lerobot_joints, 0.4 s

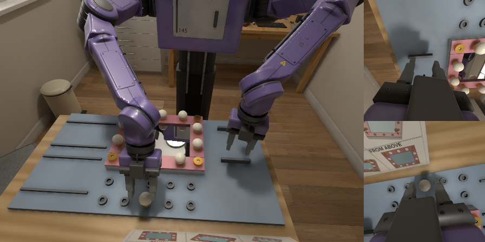R joints 97 11 55 58 -68 -56 60, 702 -99 907, 40 3 -91, 7 -100 0, 47. L joints 118 24 43 89 -40 -70 53, 548 156 949, 0 0 -100, -20 -98 0, 45. Torso joints 790. Base. Camera 920 18 1398, -71 -6 -70, -11 99 3
{"right_j1.pos": 96.5, "right_j2.pos": 11.3, "right_j3.pos": 55.3, "right_j4.pos": 57.5, "right_j5.pos": -68.5, "right_j6.pos": -55.8, "right_j7.pos": 60.3, "right_grip.pos": 50, "left_j1.pos": 118.0, "left_j2.pos": 24.5, "left_j3.pos": 43.0, "left_j4.pos": 88.7, "left_j5.pos": -39.9, "left_j6.pos": -70.4, "left_j7.pos": 52.9, "left_grip.pos": 48, "t1.pos": 789.6, "forward.pos": 0.0, "left.pos": 0.0, "turn_left.pos": 0.0}

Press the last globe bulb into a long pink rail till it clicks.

{"right_j1.pos": 96.0, "right_j2.pos": 10.9, "right_j3.pos": 54.8, "right_j4.pos": 57.5, "right_j5.pos": -69.1, "right_j6.pos": -54.9, "right_j7.pos": 60.7, "right_grip.pos": 50, "left_j1.pos": 118.0, "left_j2.pos": 24.4, "left_j3.pos": 42.9, "left_j4.pos": 88.7, "left_j5.pos": -39.9, "left_j6.pos": -70.4, "left_j7.pos": 53.0, "left_grip.pos": 48, "t1.pos": 789.5, "forward.pos": 0.1, "left.pos": 0.0, "turn_left.pos": 0.0}
